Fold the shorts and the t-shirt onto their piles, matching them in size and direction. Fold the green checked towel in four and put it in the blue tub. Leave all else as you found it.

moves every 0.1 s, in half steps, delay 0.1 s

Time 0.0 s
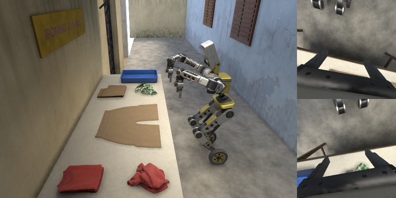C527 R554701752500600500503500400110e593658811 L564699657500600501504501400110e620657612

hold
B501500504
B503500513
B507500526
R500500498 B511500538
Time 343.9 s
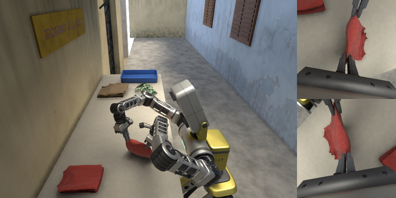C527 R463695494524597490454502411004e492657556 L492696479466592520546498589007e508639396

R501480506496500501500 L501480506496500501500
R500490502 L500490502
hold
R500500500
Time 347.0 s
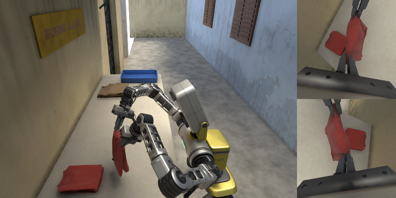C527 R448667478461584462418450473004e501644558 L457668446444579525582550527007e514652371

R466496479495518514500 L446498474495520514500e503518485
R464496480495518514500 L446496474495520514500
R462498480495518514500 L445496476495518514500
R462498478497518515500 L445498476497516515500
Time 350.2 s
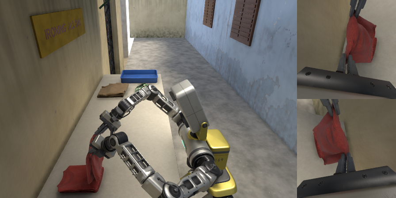C527 R424665466429564473433425499004e498641543 L424667434431561538567574501007e510663368

R465504498500500510500 L465502498500500510500
R456502498499500513500 L456500496501500512500
R448502496499500515500 L448500496499500515500
R444502497500500516500 L444500497500500516500
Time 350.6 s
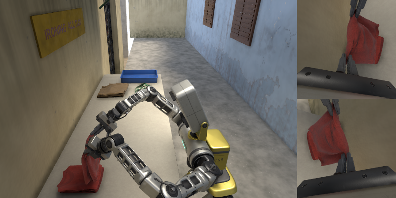C527 R415666466424559473439420499004e495643541 L416667433426556538561579501007e507665371

R442504498500500516500e487512480 L442500498500500518500
R442504498498500517500 L442498498498500519500
R441504496498500519500 L442500498500500516500
R441504496500500516500 L441500496500500516500
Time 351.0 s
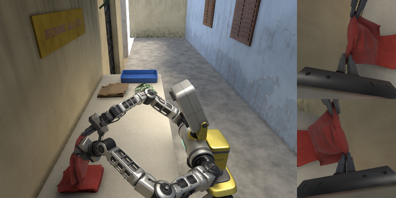C527 R402667465417548472450413499004e492647536 L403667433420546537550587501007e503668375

R444504497499500515500 L443500495500500516500
R444502497499500515500 L444500497499500515500
R442504498500500516500 L442502498499500515500
R442504498500500516500 L442504498500500516500
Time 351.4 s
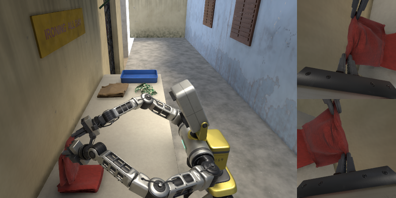C527 R391668464413540472459409499004e489651532 L392667432415538537541591501007e499670380

R444506497499500515500 L444504497500500516500
R446508497499500515500 L446506497499500515500
R450512498499500515500 L450510498501500514500
R458514498501500512500 L458514498501500512500
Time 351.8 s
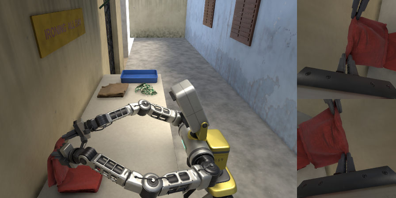C527 R377670463408529472471404499004e484661521 L378669431411527538530596500007e493675393

R471516499500500508500 L471514499500500508500
R481514498 L482514500499500506500
R490508500499502502500 L490508500
hold
